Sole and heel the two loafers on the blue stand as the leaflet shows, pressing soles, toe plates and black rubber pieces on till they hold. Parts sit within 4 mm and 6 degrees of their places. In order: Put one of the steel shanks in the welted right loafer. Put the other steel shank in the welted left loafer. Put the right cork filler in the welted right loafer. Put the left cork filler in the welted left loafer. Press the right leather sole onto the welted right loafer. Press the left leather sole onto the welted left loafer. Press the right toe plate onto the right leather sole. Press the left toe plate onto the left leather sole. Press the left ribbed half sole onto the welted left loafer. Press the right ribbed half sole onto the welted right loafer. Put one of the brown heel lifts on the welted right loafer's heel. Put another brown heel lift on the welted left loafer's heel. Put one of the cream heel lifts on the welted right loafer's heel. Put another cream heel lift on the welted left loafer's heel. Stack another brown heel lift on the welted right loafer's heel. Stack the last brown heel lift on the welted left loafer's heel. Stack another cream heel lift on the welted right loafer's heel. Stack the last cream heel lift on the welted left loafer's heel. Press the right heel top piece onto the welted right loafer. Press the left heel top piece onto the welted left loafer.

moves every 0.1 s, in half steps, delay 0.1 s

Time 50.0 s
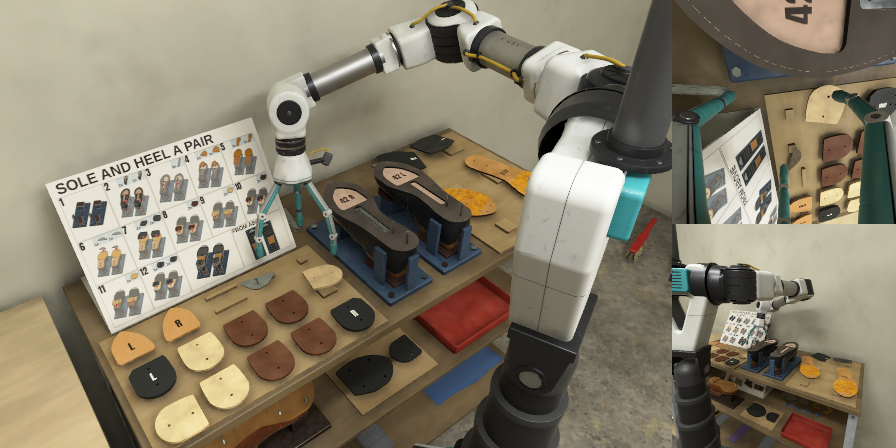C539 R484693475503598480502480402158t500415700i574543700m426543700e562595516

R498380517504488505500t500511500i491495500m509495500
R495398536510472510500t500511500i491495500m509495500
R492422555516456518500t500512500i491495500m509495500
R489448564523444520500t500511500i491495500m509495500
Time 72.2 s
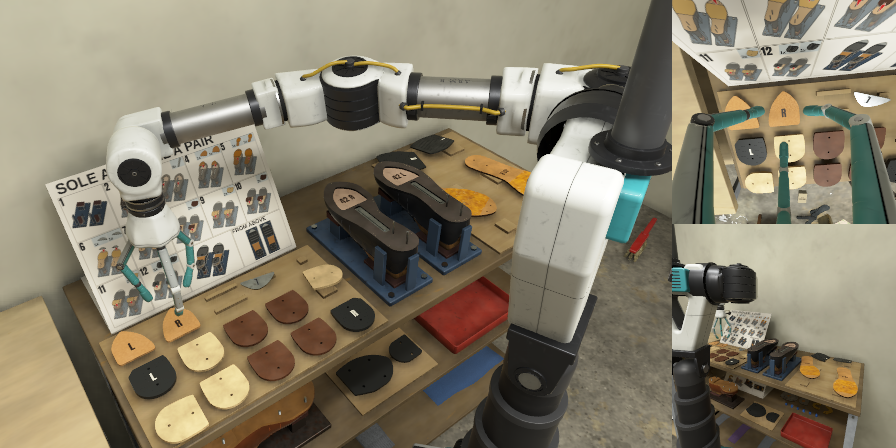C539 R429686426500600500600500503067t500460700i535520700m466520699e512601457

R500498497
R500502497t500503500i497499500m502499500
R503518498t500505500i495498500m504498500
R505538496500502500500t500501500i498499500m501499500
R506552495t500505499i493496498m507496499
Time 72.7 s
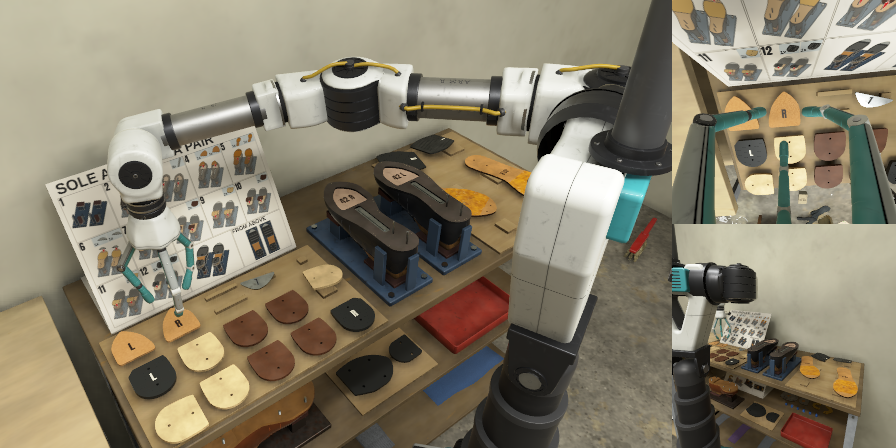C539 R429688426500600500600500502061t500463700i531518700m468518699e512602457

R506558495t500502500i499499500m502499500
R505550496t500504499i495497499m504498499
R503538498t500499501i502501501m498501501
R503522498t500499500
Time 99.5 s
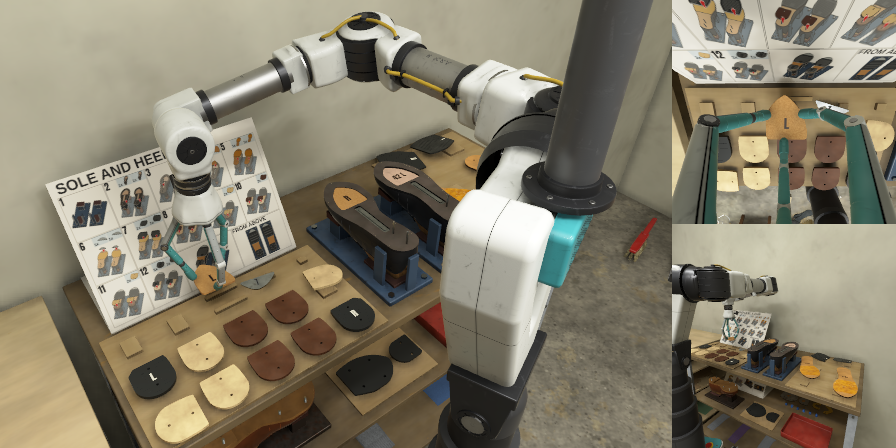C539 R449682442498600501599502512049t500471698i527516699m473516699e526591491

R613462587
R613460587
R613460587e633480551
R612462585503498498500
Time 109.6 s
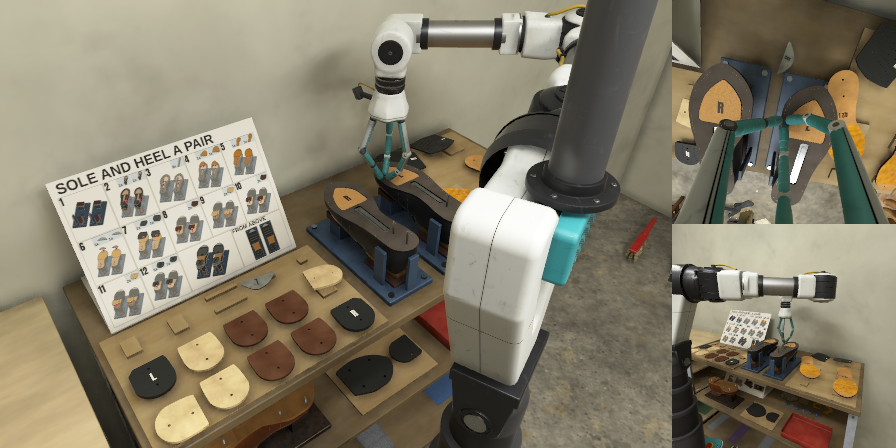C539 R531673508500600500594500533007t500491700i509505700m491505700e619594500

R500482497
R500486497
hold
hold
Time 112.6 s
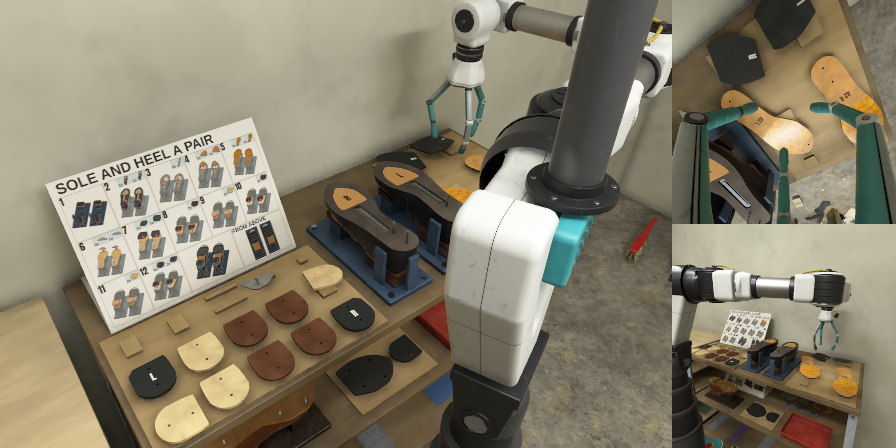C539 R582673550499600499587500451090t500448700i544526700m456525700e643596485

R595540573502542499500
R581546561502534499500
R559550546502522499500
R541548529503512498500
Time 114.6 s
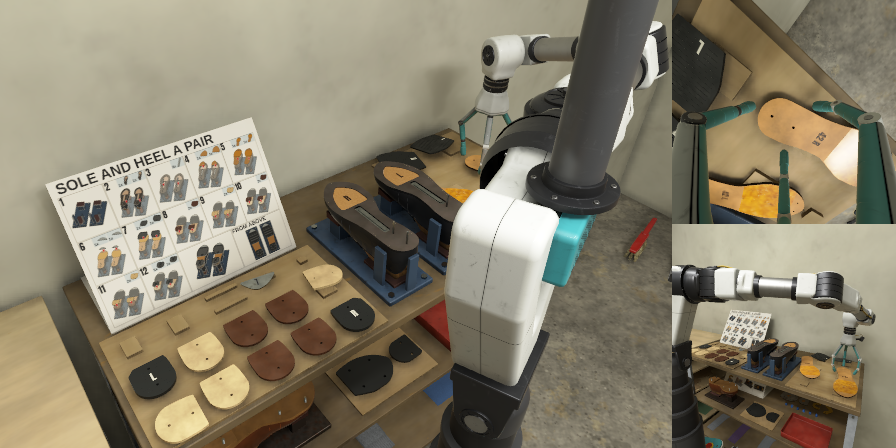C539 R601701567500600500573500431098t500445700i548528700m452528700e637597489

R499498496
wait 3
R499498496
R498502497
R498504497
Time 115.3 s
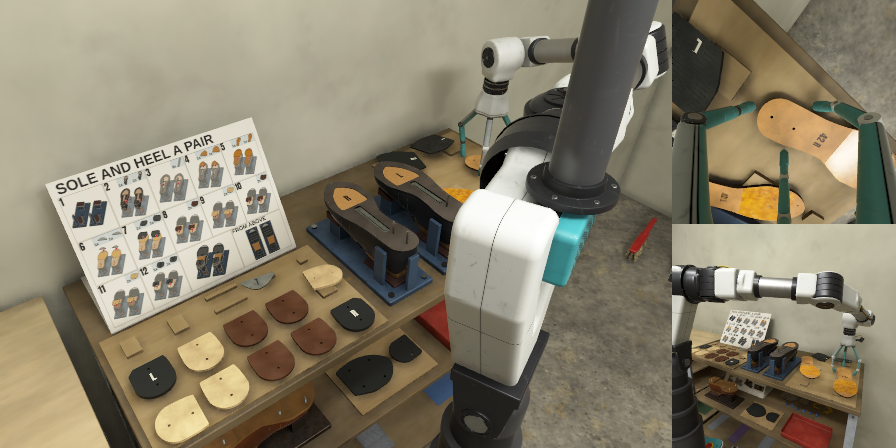C539 R601701566500600500573500431098t500445700i548528700m452528700e637597489

R500504497
hold
hold
hold
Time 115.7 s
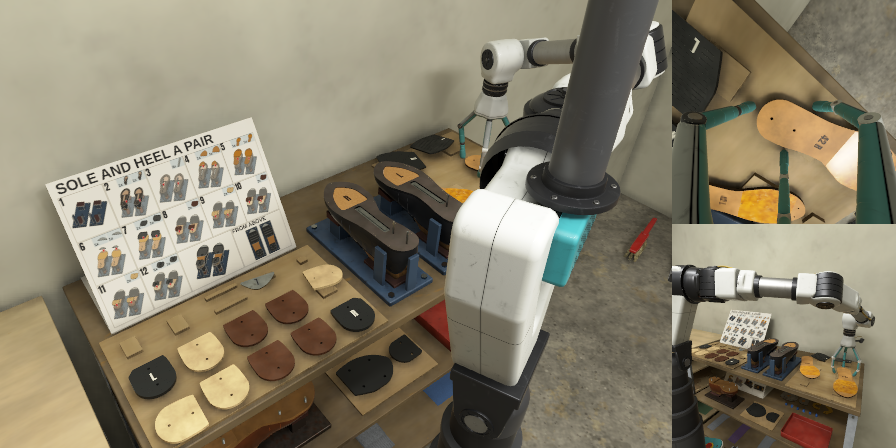C539 R601702567500600500573500431098t500445700i548528700m452528700e637597490

R499496496t500502500i498499500m502499500
Rt500504500i496498500m504497500
Rt500504500
Rt500504500i496498500m504497500
Rt500505500i496497500m504498500
Rt500505500i496497500m504498500
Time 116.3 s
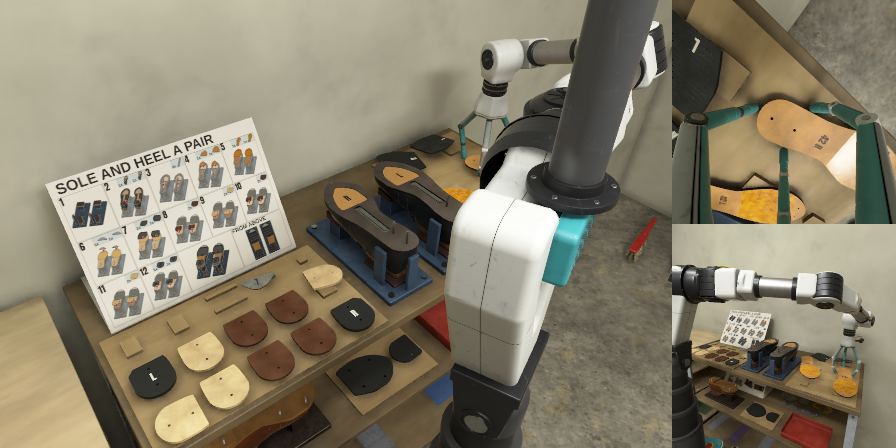C539 R601702567500600500573500431088t500450700i543525700m457525700e637597490

Rt500505500i496497500m504498500
Rt500505500i499500500m504498500
Rt500503499i495498499m505498499
Rt500511498i485492498m514492498
Rt500518496i475486495m523486495
Rt500520497i473485495m526485495
Rt500518497m527485494
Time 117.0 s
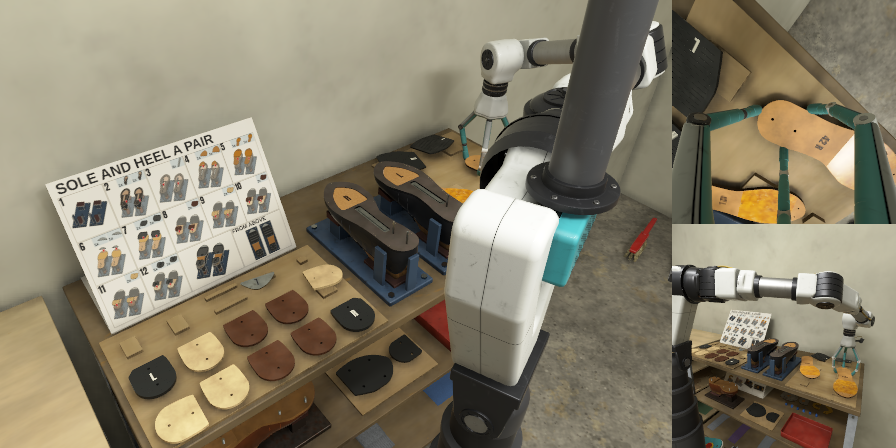C539 R601702567500600500573500431076t500458698i540522699m460522699e637597490

Rt500514498i474489495m529487494
Rt500510499i473491495m530489494
Ri472492495
hold
R499494496t500510498i471493494m529491494
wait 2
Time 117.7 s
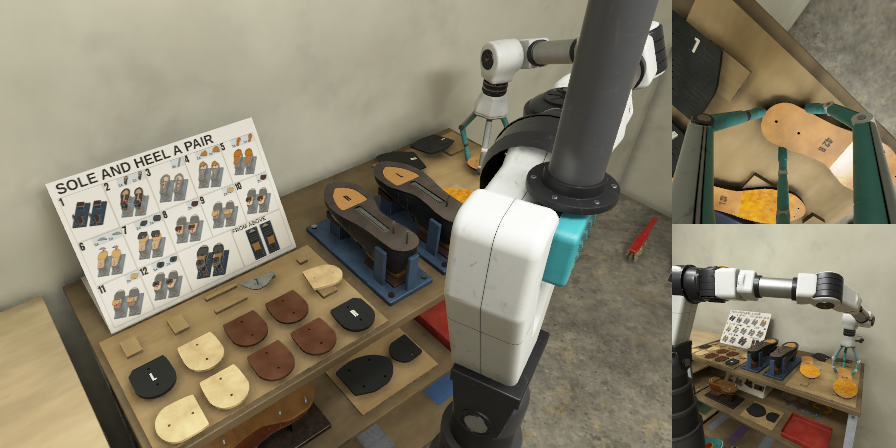C539 R601702567500600500573500431071t500463698i539520699m460521699e637597490

Ri472495495m529492495
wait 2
R495472487500496500500t500508499i471495495m529492495
R487448474500492500500t500507499
R473426450501474502500i471495494m530492494
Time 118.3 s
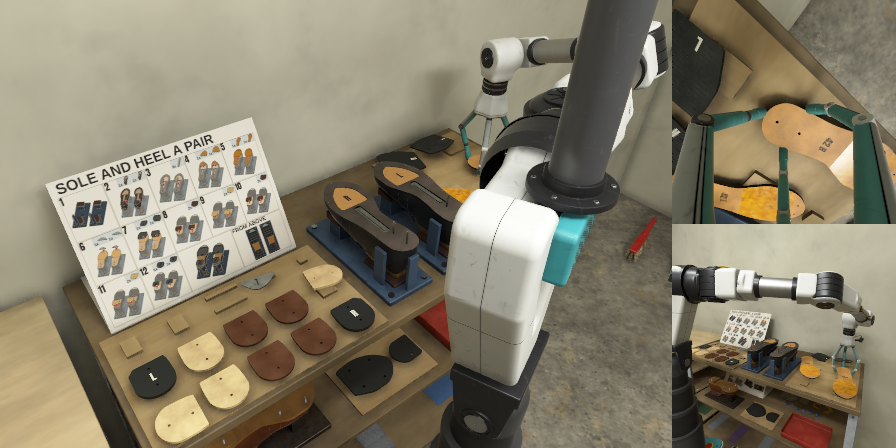C539 R600699565500600500574500433072t500464698i539522699m459522700e639596488

R462416428500456500500t500506499i471494494m530493494e541496468
R452414413500440500500i471494494m531493494
R449420408499432498500t500505499i471495494
R449432408499430498500
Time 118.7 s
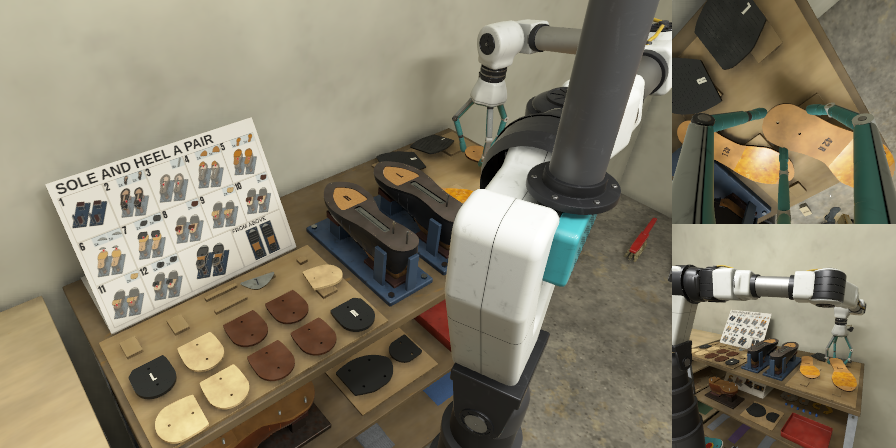C539 R592685552499600501591501459072t500465698i539523699m460523700e647595481

R450442410499428498500t500504500m531493494
R451450411497428500500t500503500e518498481
R452456413497428500500e511504489
R453462415497428500500m532494494
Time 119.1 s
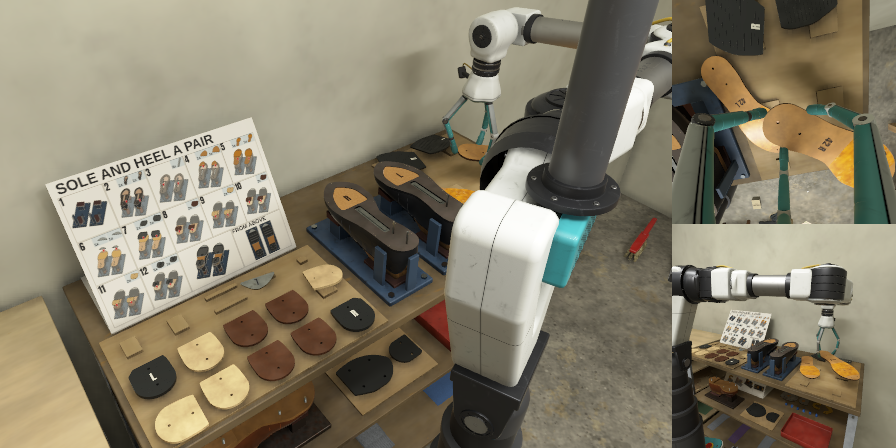C539 R585677539499600501600501496072t500464698i539523699m460523700e650594478

R452464419500428500500
R453470417500428500500
R453472417500428500500t500508498i476486495m526485495
R453474417497428500500e498500501
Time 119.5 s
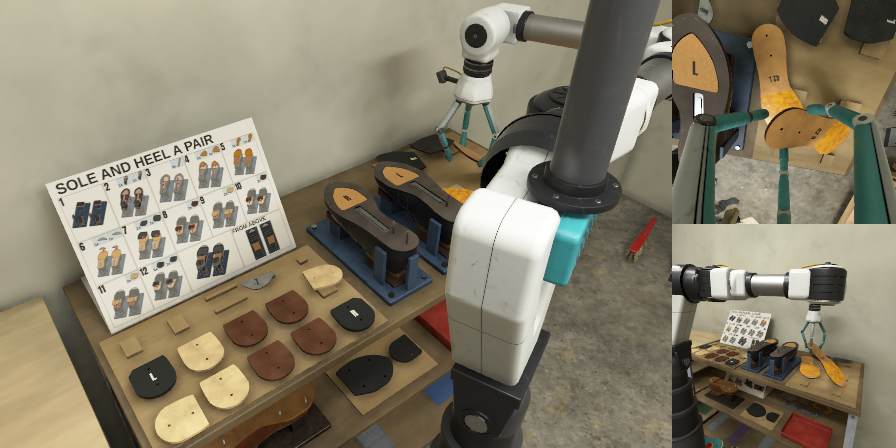C539 R575671523499600501590500544067t500469697i539521699m460521699e652593476

R510502515500514500500e498500501
Rt500501500m525494495e498500501
hold
hold
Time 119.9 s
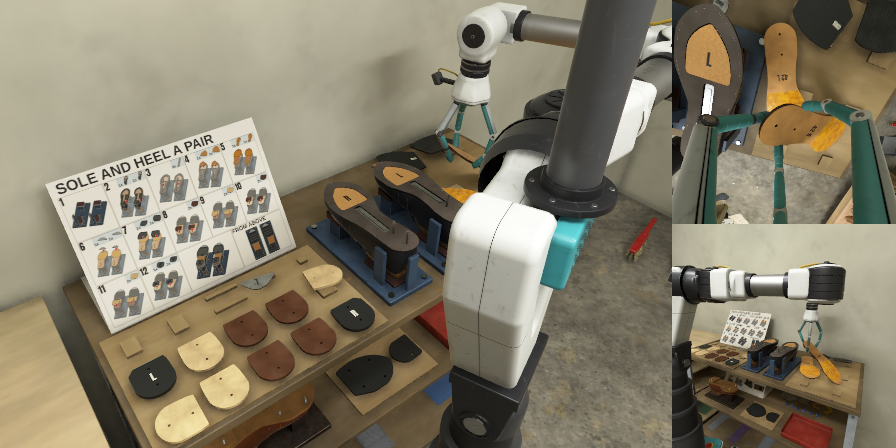C539 R576672525499600501592500539060t500474696i540514699m461512699e652593476

hold
Rt500499500i476492496m522493496
Rt500493502i484497498m515498498
Rt500480503i499505500m500506500
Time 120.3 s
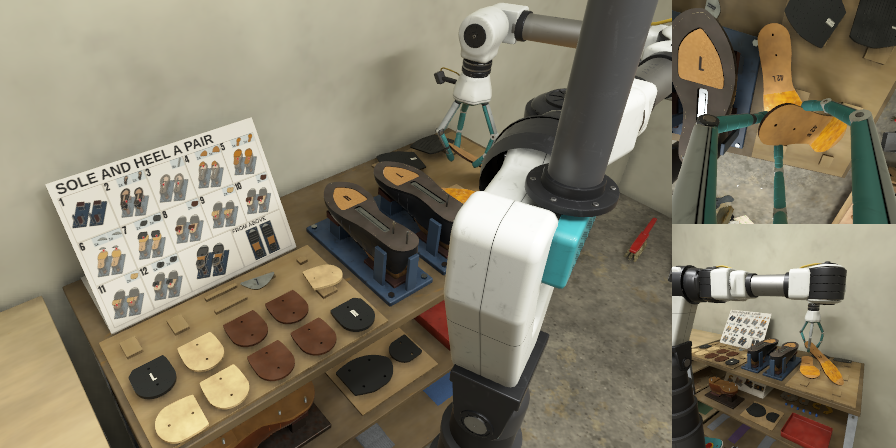C539 R577672526499600501592500538061t500472697i540512699m460511699e652593476

Rt500473503i509511501m492516501
Rt500479501i510512500m491516500
R500496497i508512500m491512500
Ri502507500m497504500
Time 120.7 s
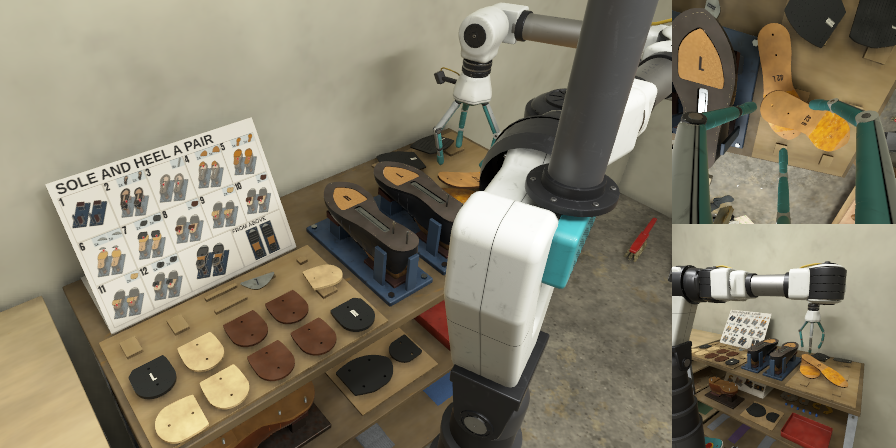C539 R577672526499600501592500538096t500445700i549524699m453527699e652593476

Ri499502500m500500501
Rm501499500
R499494496m501499500
R499492496
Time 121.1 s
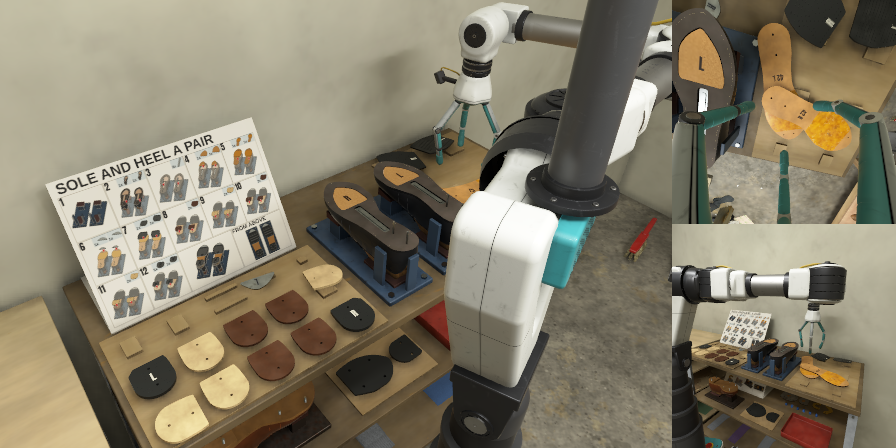C539 R577672526499600501592500538100t500444699i549528699m452528700e652593476

R500490497
R500488497
R500488497
hold
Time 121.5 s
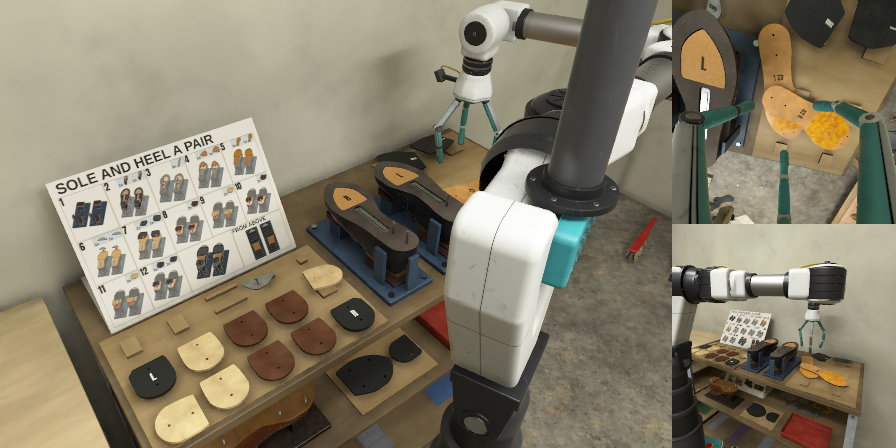C539 R577670525499600501592500538099t500444699i549528699m452528700e652593476

R500494497
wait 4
R502498499
hold
hold
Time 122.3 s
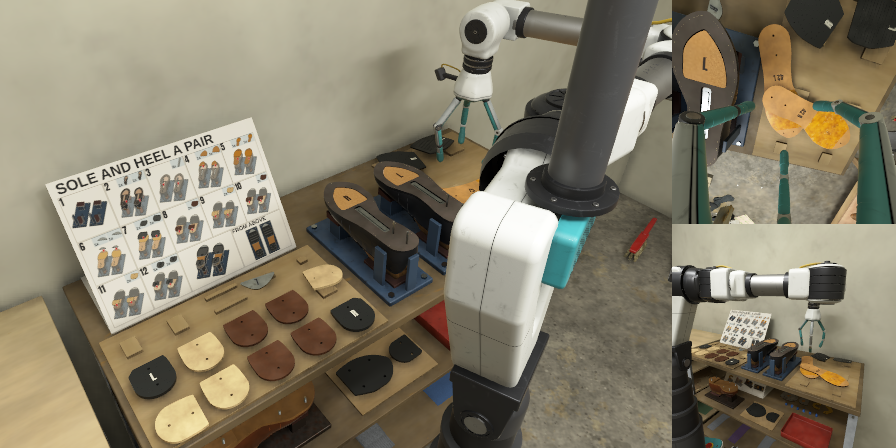C539 R577670526499600501592500538099t500444699i549528699m452528700e652593476

hold
R522506508500514500500t500497500i502501500m498501500
R546514517500530500500t500492500i507504500m493504500
R568522525500548500500t500487500i512507500m488506500e523504474
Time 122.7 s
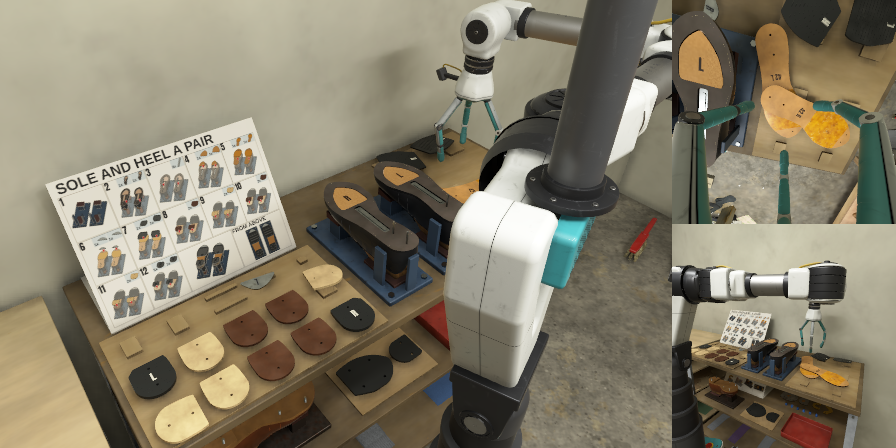C539 R580671527500600501595500531106t500440699i551529699m449530700e653593475

R577524526500560500500t500485500i514508500m486508500e525506470
R578526528500568500500e523504472
R578526528500570500500e519500475
R576524529500572500500e514502482
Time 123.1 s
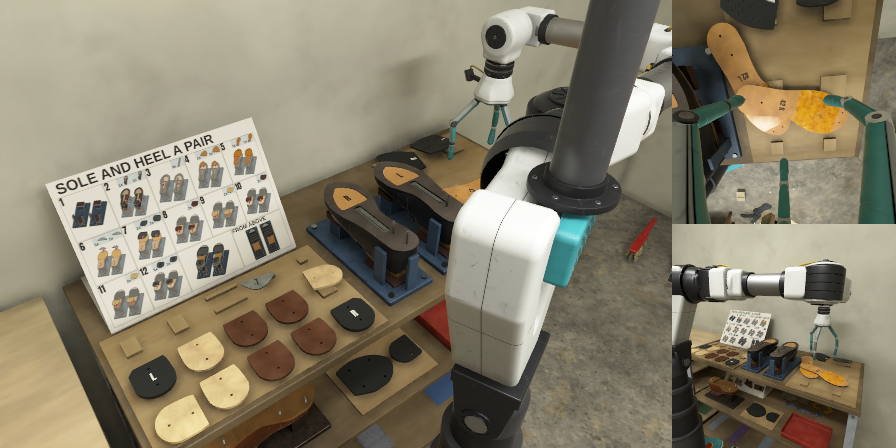C539 R592675532500600500600500499136t500426699i564537699m436537700e656593471

R578526528499572498500e510502487
R579528530500568497500e509504488
R579532530502562499500
R568538525502544499500
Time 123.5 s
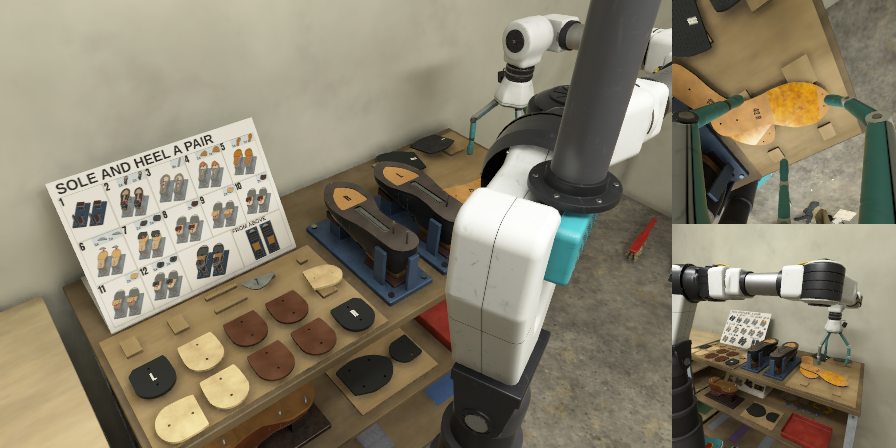C539 R607681538500600500589500454137t500426699i565537699m435538700e660594467

R553538519502526499500
R531528511
R515514503500504500500
hold
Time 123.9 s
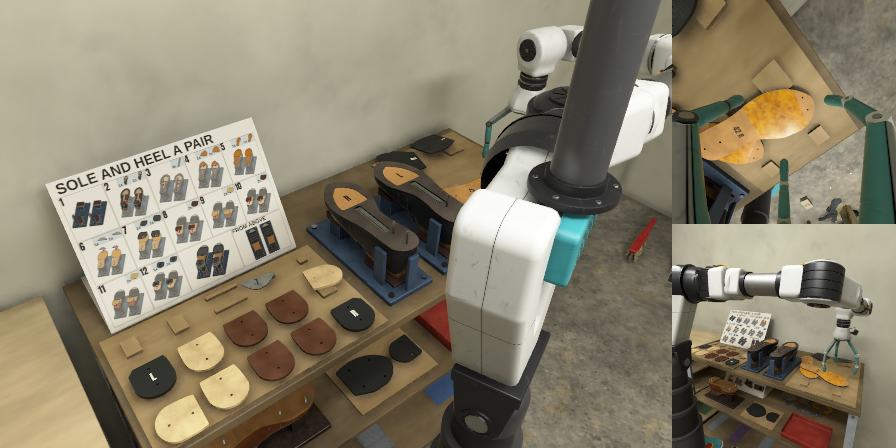C539 R614687541501600500583499444137t500426699i565537699m435538700e660594466

hold
hold
R499518498
R497540500502498499500
R496558498e488514517
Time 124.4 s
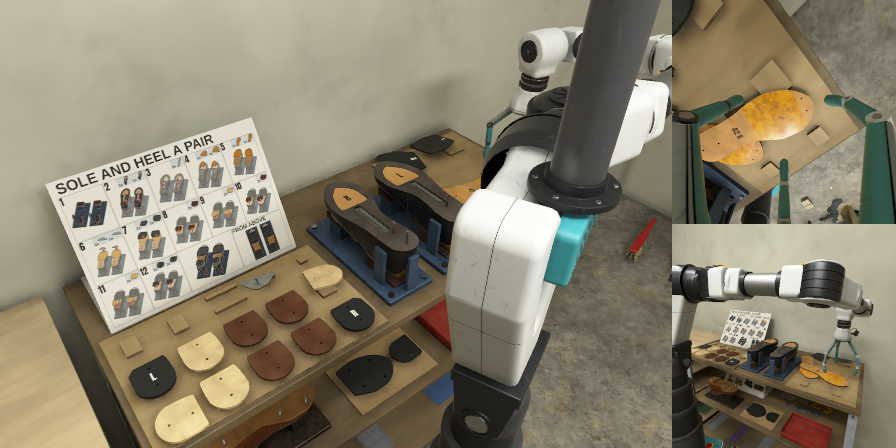C539 R614688541500600500583500444137t500426699i565537699m435538700e660594466

R496562498e488522517
R498554497501498502500e488518517
R498542497e491514512
R500524497e491508512
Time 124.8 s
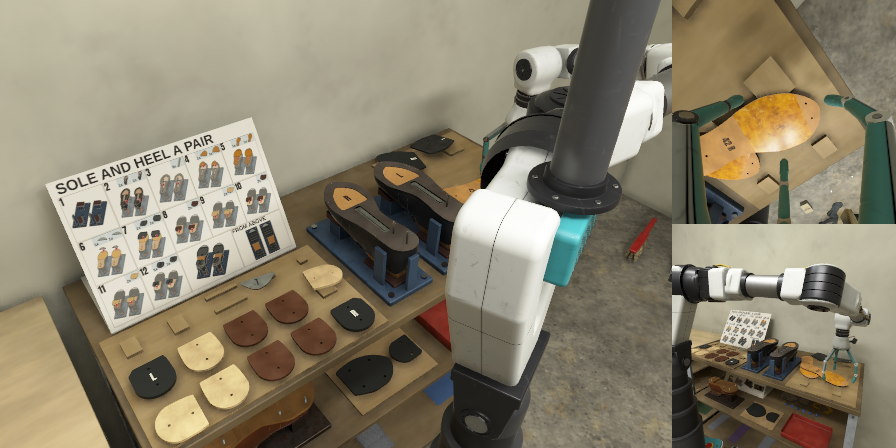C539 R614699541501600500583500445137t500426699i565537699m435538700e658596468

R499512498
R499502498
hold
hold
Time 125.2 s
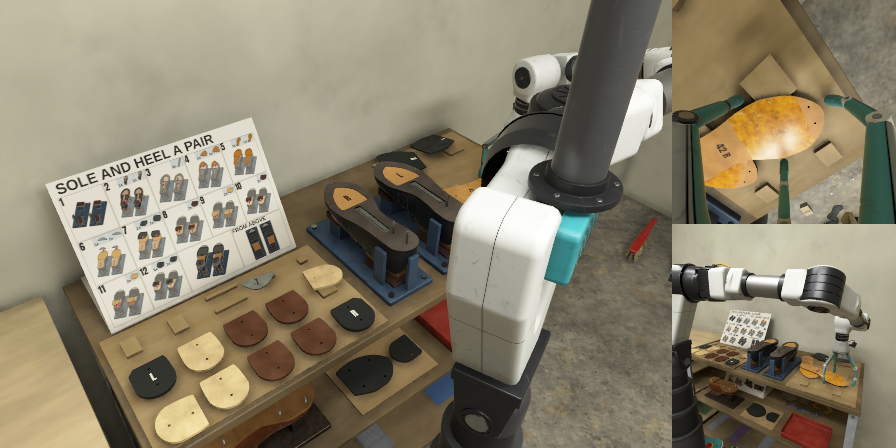C539 R614702541500600500583500445137t500426699i565537699m435538700e658597469

Rt500503500i497498500m502499500
Rt500505500i495497500m504498500
Rt500505500
Rt500505500i495497500m504498500
Rt500505500i495497500m504497500
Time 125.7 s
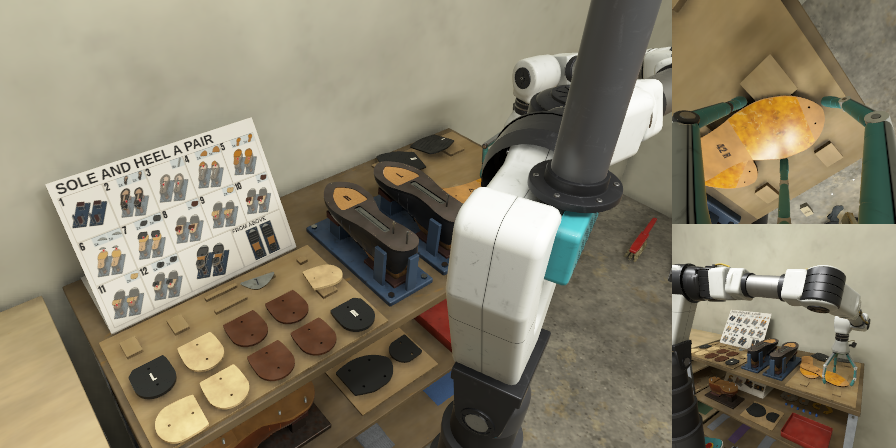C539 R614702541500600500583500445126t500431699i559534699m439535700e658597469

Rt500505500i495497500
Rt500505500i495497500m504497500
hold
Rt500511501i486492501m515492501
Rt500519500i476486500m525486500
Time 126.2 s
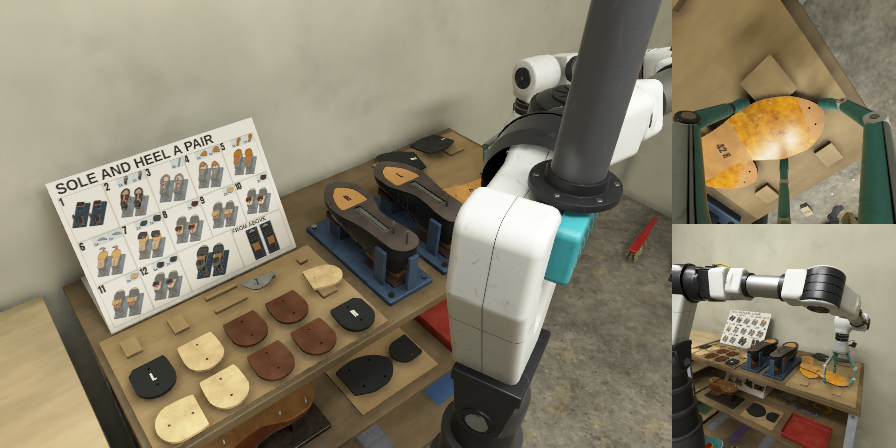C539 R614702541500600500583500445118t500436699i555532699m442534700e658597469

Rt500522500i473485499m529483499
hold
Ri474488499m528482499
Rt500519499i474488498
Rm528481499
hold
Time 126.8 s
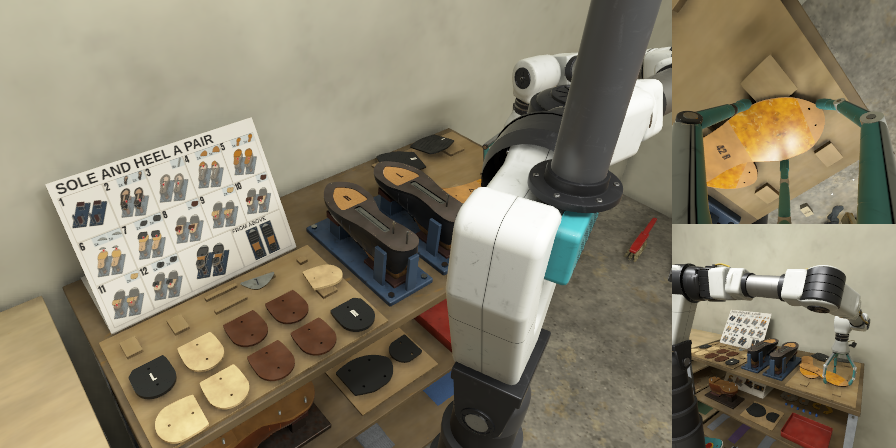C539 R614702541500600501583500445114t500438699i553530700m442534700e658597469

Ri475489498m527482499
R498482497
R498458497
R500426497
R500396497e509488488
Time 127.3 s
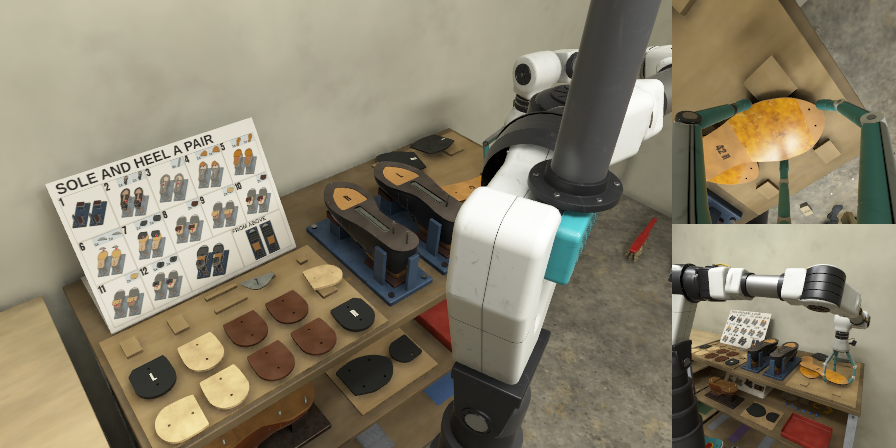C539 R614696541500600501583500445114t500438699i552531700m442534700e659595467

R496374495e510486484
R488364491e507488489
R469372483500494500500e502486496
R439388471500480500500i475490498e491486512
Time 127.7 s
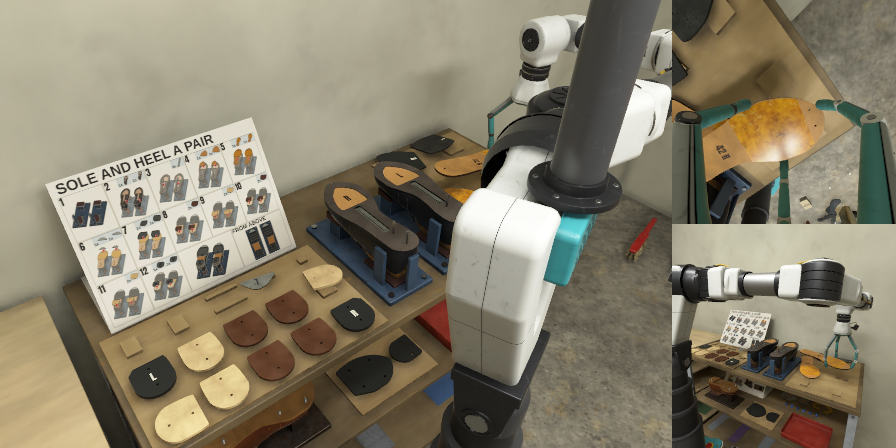C539 R612675540500600501584501445114t500438699i552530700m442534699e661593464

R411418458498464501500e484494522
R388446448498452501500e477502533
R377472444498444501500
R373486442500440503500
